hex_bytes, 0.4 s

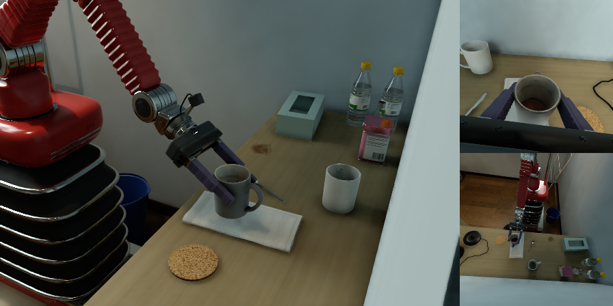R 32 500 742, 71 51 -49, -57 0 -82, 78. Camera 602, 1 49 87, 100 -2 0

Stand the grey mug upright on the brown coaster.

81FCB483A6C07F48CF7CB
